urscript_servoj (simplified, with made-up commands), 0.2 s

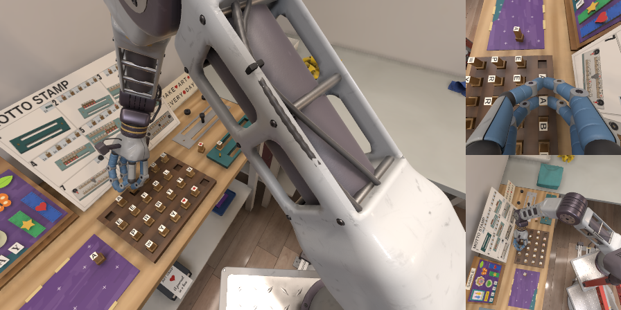R joints -45 50 94 42 55 -46, 573 498 53, -50 28 -82, 49 87 0, 0, tips 18 -4 146, 18 6 146, -18 11 147, -18 -13 146. Torso joints 430. Base. Head 2 52. Camera 278 193 578, 61 2 -79, 4 -100 0
servoj([-0.7877, 0.8640, 1.6443, 0.7394, 0.9664, -0.8070])
rq_move(255)
set_thumb([0.018, -0.004, 0.146])
set_index([0.018, 0.006, 0.146])
set_middle([-0.018, 0.011, 0.147])
set_ring([-0.018, -0.013, 0.146])
set_torso([0.430])
set_base([0.000, 0.000, 0.0000])
set_head([0.0404, 0.9095])

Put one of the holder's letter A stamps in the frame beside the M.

servoj([-0.7654, 0.8074, 1.6517, 0.7062, 1.0134, -0.7807])
set_thumb([0.018, 0.011, 0.138])
set_index([0.018, -0.018, 0.133])
set_middle([-0.018, -0.013, 0.134])
set_ring([-0.018, 0.013, 0.134])
set_base([0.000, 0.000, 0.0001])
set_head([0.0424, 0.9095])
